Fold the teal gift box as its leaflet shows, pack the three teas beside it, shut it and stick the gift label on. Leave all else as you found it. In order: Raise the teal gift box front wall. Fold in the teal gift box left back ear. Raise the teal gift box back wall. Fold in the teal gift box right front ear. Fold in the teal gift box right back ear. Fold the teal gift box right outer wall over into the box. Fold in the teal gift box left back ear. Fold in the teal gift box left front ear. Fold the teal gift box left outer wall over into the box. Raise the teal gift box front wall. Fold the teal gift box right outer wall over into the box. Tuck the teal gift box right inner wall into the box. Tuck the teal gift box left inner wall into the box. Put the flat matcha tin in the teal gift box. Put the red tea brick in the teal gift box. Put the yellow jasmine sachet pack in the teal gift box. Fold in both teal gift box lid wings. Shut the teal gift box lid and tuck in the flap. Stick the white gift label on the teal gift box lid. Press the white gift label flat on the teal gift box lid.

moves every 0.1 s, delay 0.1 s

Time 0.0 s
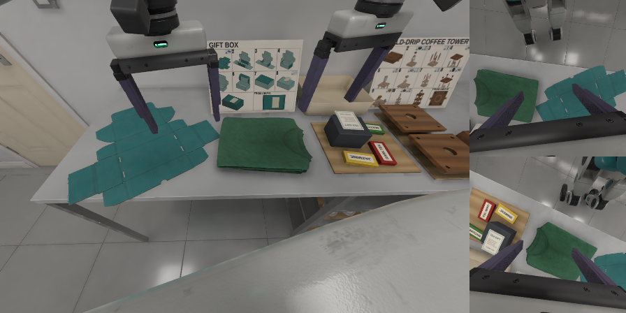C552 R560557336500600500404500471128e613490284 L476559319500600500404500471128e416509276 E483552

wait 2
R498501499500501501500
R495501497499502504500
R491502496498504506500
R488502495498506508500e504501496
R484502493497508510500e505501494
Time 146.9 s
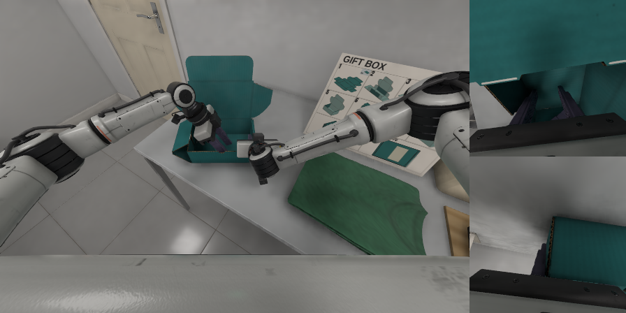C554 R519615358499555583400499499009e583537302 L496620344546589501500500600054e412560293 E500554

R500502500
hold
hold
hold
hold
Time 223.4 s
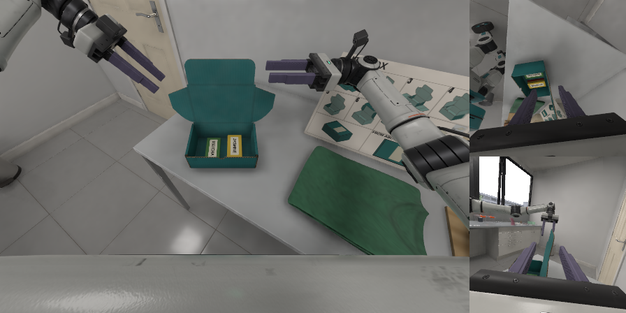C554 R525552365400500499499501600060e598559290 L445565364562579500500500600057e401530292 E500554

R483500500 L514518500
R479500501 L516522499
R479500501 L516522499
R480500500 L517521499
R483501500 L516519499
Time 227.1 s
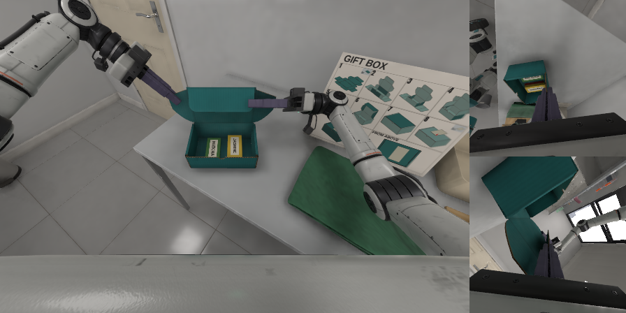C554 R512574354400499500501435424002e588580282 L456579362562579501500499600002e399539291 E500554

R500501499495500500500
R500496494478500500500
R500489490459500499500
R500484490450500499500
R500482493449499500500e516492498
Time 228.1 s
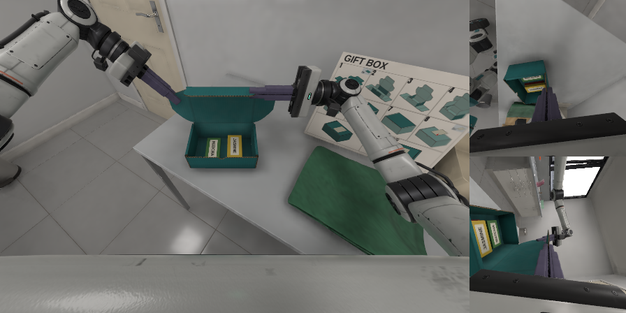C554 R512561351400500500501403524002e598576280 L456579362562579500500499600002e400539291 E500554

hold
R500500499499499500524
hold
hold
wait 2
R500499500
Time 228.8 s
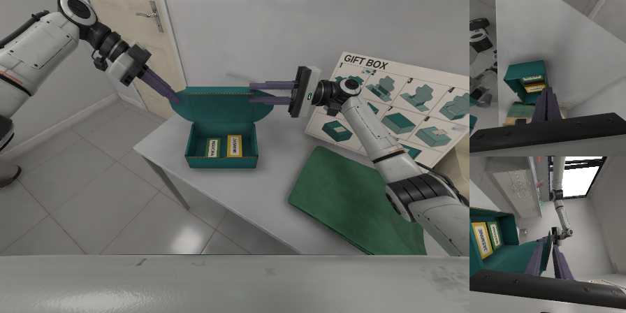C554 R512561350400500500500403525026e597576280 L455579362562579500500500600002e400539291 E500554

R504500500
R523500500
R540499501502499499513
R535498502515493494500
R520497504530485488524
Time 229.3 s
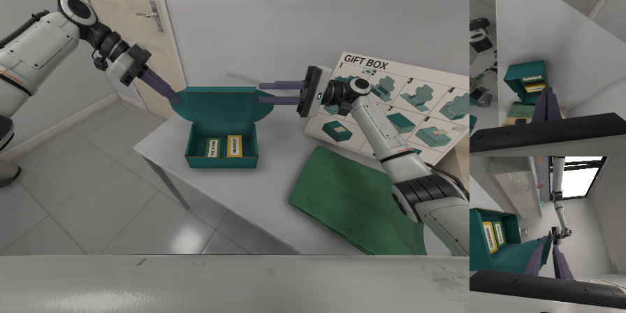C554 R522561351400500499500403524026e601575279 L455579362562579500500500600002e400539291 E500554

R513497505536482486500
R513497505537482486500
R513498505537482485500
R512497506537482485500
R512498507537482485500
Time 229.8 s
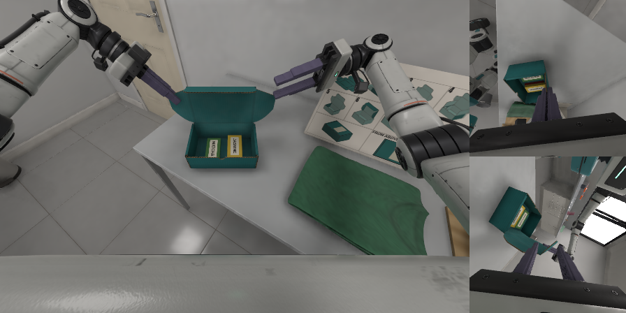C554 R531560353408532479480412458050e593553295 L456579362562579500500500600002e400539291 E500554

R512500508537482486500e499472505
R510503510537482486500e505480500
R508506512537483486500
R506508514536483486500
R502510515532484487500
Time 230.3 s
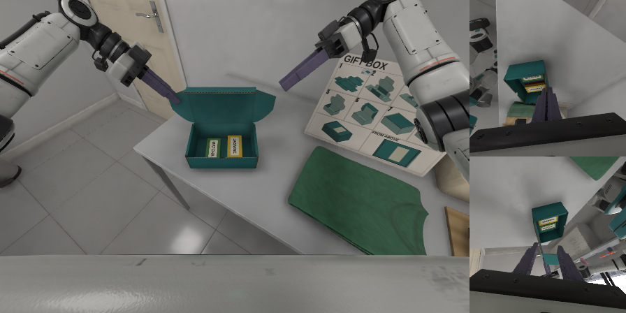C554 R538562358428568486487468406050e593540298 L456579362562579500500500600002e400539291 E500554

R494514509519491493500
R487520502506497498500
R484522499501500500500
R483520499
R484520499
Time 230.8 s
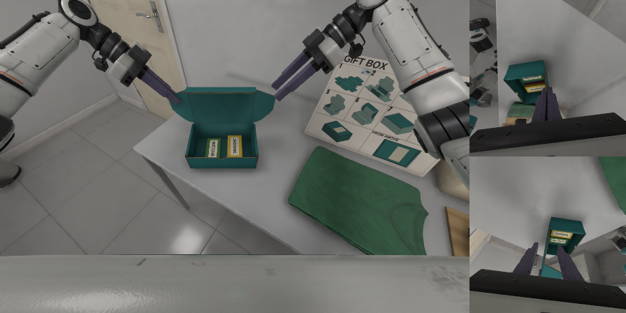C554 R534571362438579499500499400050e594545296 L456579362562579500500500600002e400539291 E500554

R485519499500500500460
R491511500500500500460
R497503500500500500460
hold
R500500500500500500460
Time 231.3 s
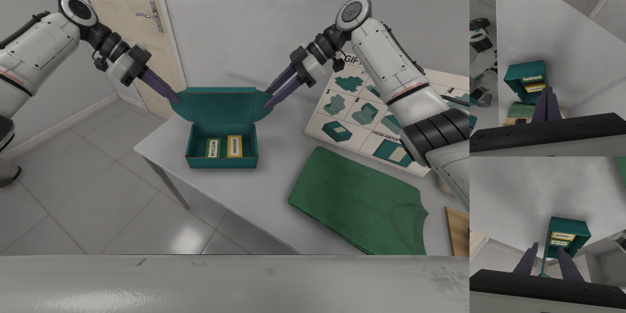C554 R528578362438579499500499400044e592549296 L456579362562579500500500600002e400539291 E500554

R500500500500500500478
R500500500
hold
hold
hold
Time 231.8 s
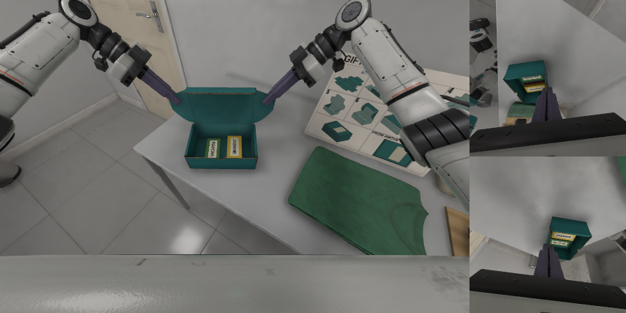C554 R528578362438579499500499400002e592549296 L456579362562579500500500600002e400539291 E500554

R500500497500513500500 L501500497500487500500
R499500494500526500500 L501500493500474501500
R497499490500531500500e533514477 L502500489501469501500
R496500489499534500500e527509480 L504500489500466500500
R494500489499536500500 L506500489499464500500
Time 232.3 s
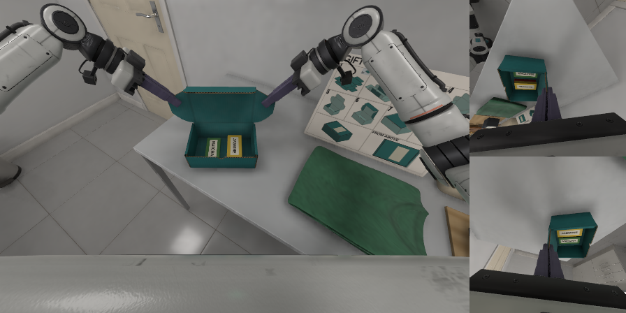C554 R527578359443579524462500408002e603554289 L457578359557578525462499593002e387541280 E500554

R493500489499536500500 L507500489499465500500
R493500491498535500500 L508501490499466500500
R492501493499534500500 L509502492499466500500
R491502493501534500500 L509502493500466500500e515505517
R490502493503534501500 L510503493503465499500
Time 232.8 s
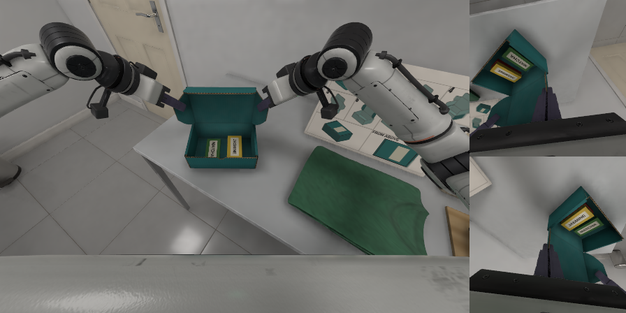C554 R522578354471578556412500453002e604557287 L461579354529577556412499547002e381539273 E500554

R489503492505534502500 L510504492505465499500
R490504491507531503500 L509504492507469498500
R492505490510526503500 L507506491510475497500
R495509487517516503500 L504510487517484497500
R497514483523506502500 L501514483523493499500e502525495
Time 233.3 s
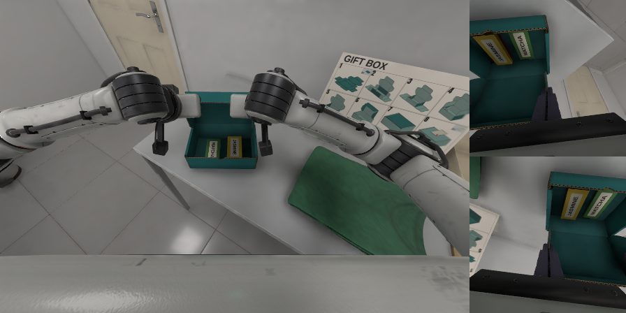C554 R517580349506565575401498510002e584562295 L466581350494565576400501491002e395546286 E500554

R499517481525501501500 L499517482525498500500e496528488
R500519482525500500500 L498519483525500500500e498529486
R500520485525499500500 L498521484525500501500e501530487
R501521487524499500500e505526480 L498521486524501501500
R500515491515499500500e503522482 L500515491515501501500
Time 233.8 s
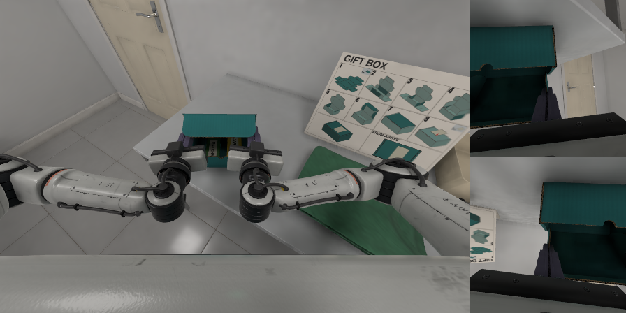C554 R516589340507520598401492508002e586573288 L466589341493519598401507492002e395562280 E500554

R500507496505499500500e502510491
L500502500499500500500
hold
L500502501498500500500
hold
hold
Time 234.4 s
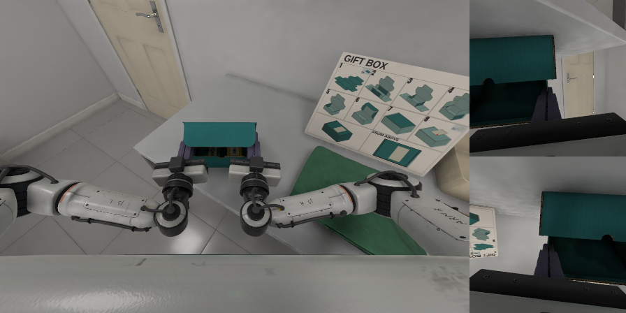C554 R516592339506509599401491507002e587579283 L466591340494509599401507493002e397567278 E500554

R500502500498500500518
hold
hold
hold
hold
hold
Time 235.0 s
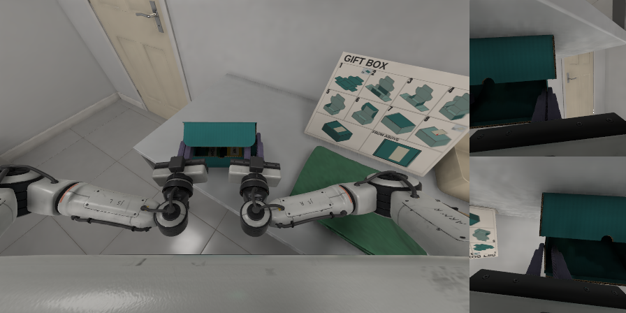C554 R516592338506511599401492507020e587579283 L466591340494509599401507493002e397567278 E500554

R500499500
R499498492e500506494
R499498481e499514487
R499497474e498518484
R500497474e498519482
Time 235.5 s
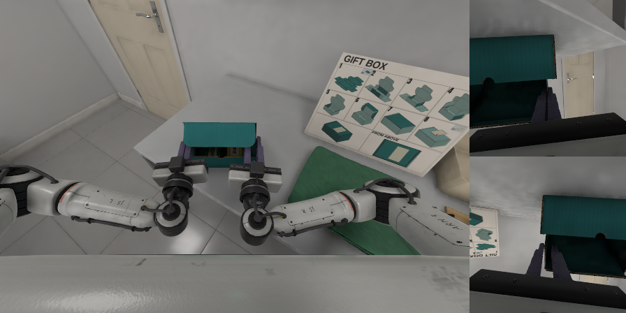C554 R516592333506511599401492507020e587582280 L466592340494509599401508493002e397567278 E500554

R519497489e521514473
R543496508e548502467
R545495525497496496500
R530492536493490491500
R515486532489485486500
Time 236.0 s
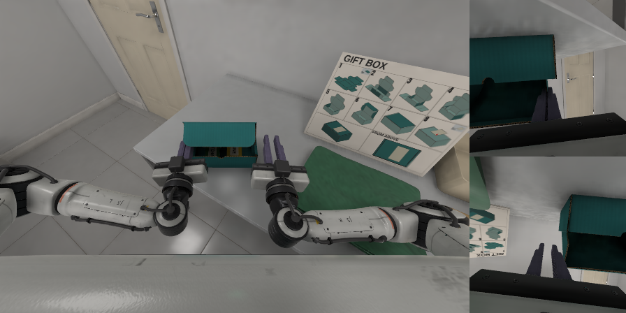C554 R531589335502515599400496502020e602584268 L466591340494509599401508493002e396567278 E500554

R505481521485482483500e534455504
R499477512483480481513e526456506
R494476505483480481500e518453512
R492475500483480482527
R489476498483480481500
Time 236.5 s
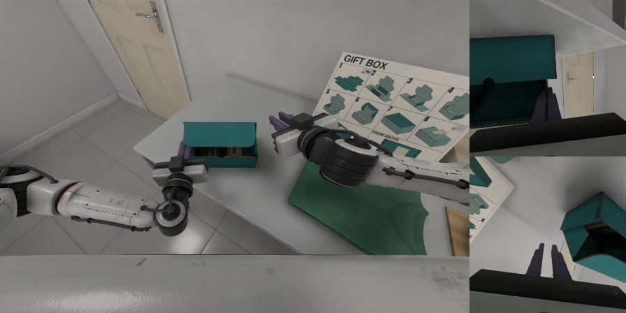C554 R533577343479545587410525465020e620559272 L466592340494509599401507493002e396567278 E500554

R486477496482479480540e488468525
R480481493481478479500e474473533
R474487490479476478540
R470493488479475477536
R468498487479475476500
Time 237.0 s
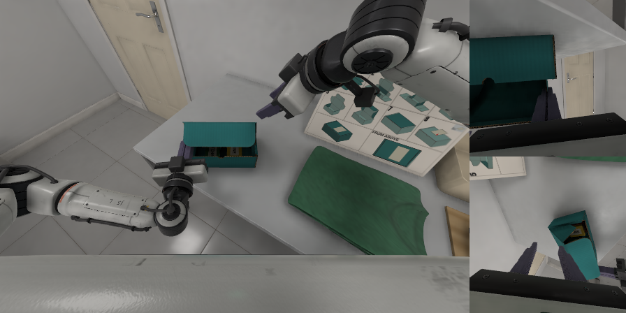C554 R523565340474580554446534423067e611539287 L466591340494509599401507493002e396567278 E500554

R468501487480475476500
R468500488480475477500e435468524
R463501489484480482500e435460515
R454502491490488488500e439468507
R447507495496494494500e441485503
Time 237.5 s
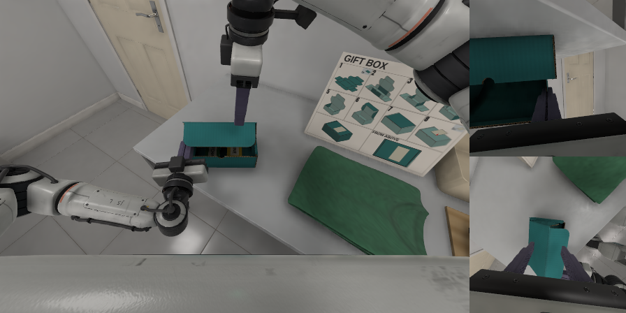C554 R504565333497599514496514401070e577521302 L466592339494509599401507493002e397567278 E500554

R443513500499498498500
R449523503
R461536504
R477532504
R491516503
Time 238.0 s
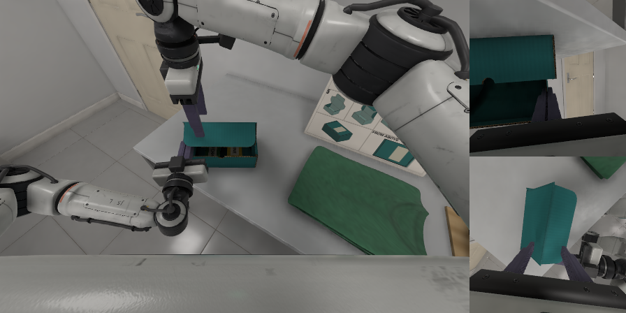C554 R478577333501599511501511401070e548520302 L466591340494509599401507493002e397567278 E500554

R498504502
hold
L500502501499500500518
hold
hold
hold
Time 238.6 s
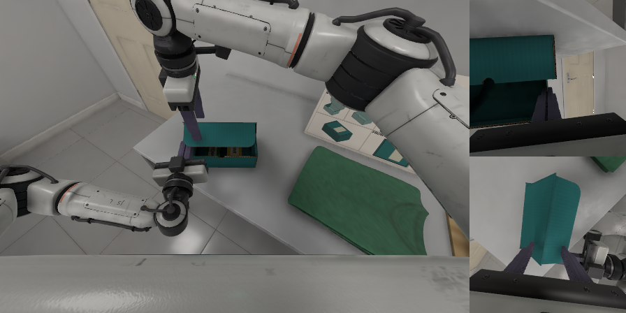C554 R477579333500599512500512401070e546523302 L466591340494509599401508493002e397567278 E500554

hold
hold
L500499500
L500498493
L501497481
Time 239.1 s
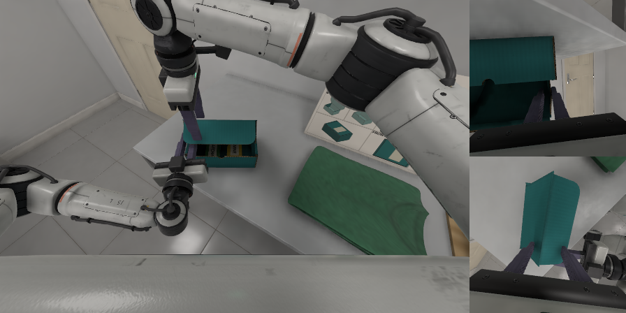C554 R477579333500599512500512401070e547523302 L466592340494510599401507493020e396567278 E500554

L502497474e500515489
L502497473e500520484
L485498486e483507477
L460499506500500500493
L456499522498507503500
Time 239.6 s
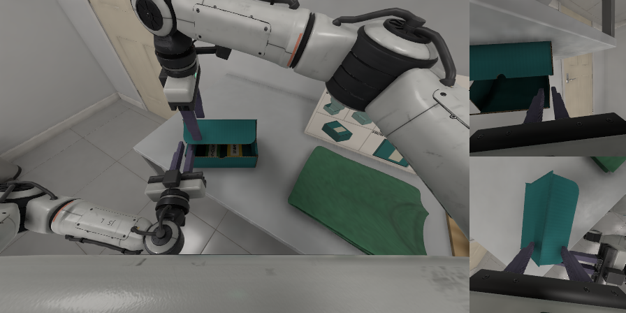C554 R477579333499599512500512401070e546523302 L464590329494510599401507493020e393573271 E500554

L471501528495517506500e451439468
L483502529493522508487
L488502528492524509500
L491503527492525509500
L492504527491526509500
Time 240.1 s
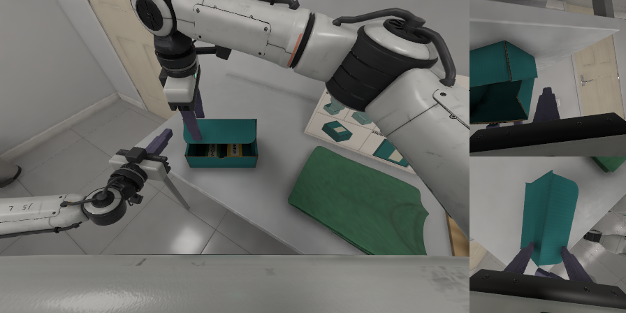C554 R477579333500599512500512401070e547523302 L449591343521520596403497522000e370545252 E500554

L496507529490527510500
L502509531491529510500
L507510532491530510500
Re500499500 L507510530491529511500e520481550
L507509529491528511500
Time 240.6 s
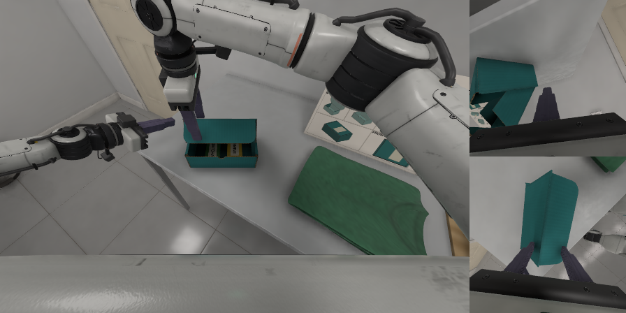C554 R477579333500599512500512401070e547523302 L448595358560542568429488569000e370534255 E500554

L510513522490527511500
L516513515491525510500
L519514511492523509500
L524516506493522509500
L531518501494521509500
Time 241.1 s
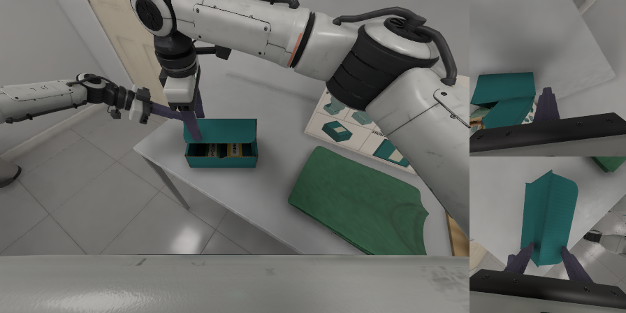C554 R477579333500599512500512401070e547522302 L455602369574562525474493596000e390533284 E500554

L537521497494518507500
L545524492496510504500
L546525489
L527515492
hold
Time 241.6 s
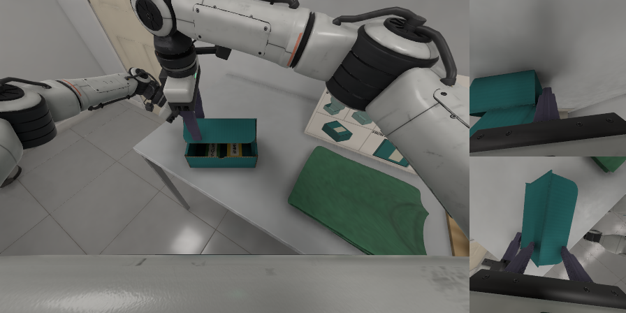C554 R477579333500599512500512401070e546522302 L476613366571570499501500600000e414540298 E500554

L499500501
hold
R500502501501500500500
R500506504503500500500
R500511506504500500500
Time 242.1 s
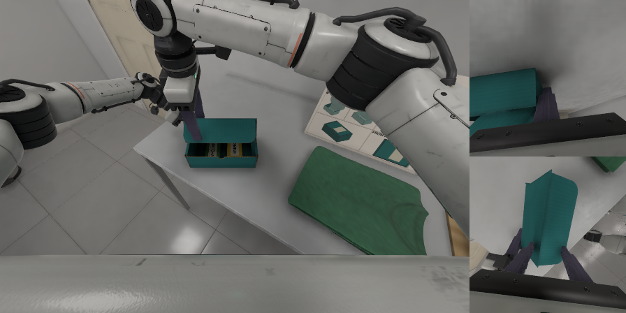C554 R477579333500599512500512401070e547522302 L478614365571571500500500600000e413540298 E500554

R500514507500500500500
R500516507495500500500
R499519509491500500500
R499520509490500500500
R500518502499500500497
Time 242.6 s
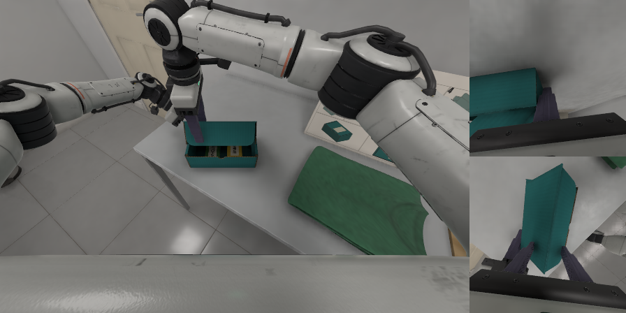C554 R477586337500600508500508400070e544527302 L478614365571571500500500600000e413540298 E500554

R500517495510500500509
R501518494515500500500
R501518492513500500500e514502503
R500514489
R500511486496500500513
